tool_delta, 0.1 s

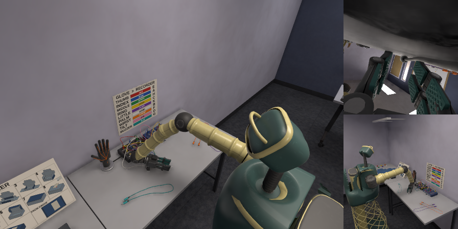R 0 1123 963, 96 29 -2, 2 0 100, 42. Base. Camera 1152, 2 58 82, 100 -3 0

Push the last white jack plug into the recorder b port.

R501500500500500500490 B500500500
